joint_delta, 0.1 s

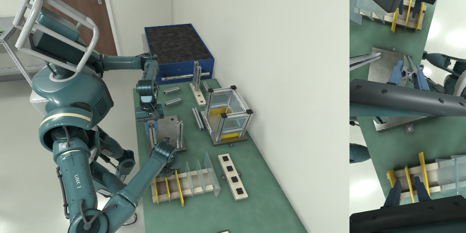R joints 87 78 -97 126 -91 76 -42, 346 -288 97, 0 14 -99, 100 0 0, 32. L joints 85 0 -77 103 85 -90 12, 317 -131 194, 0 -23 -97, -100 1 0, 25. Torso joints 435. Base. Camera 302 -679 857, 14 67 -73, 98 -21 0

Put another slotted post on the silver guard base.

R500500500500500500501500 L498506499506499501496475 B500500500
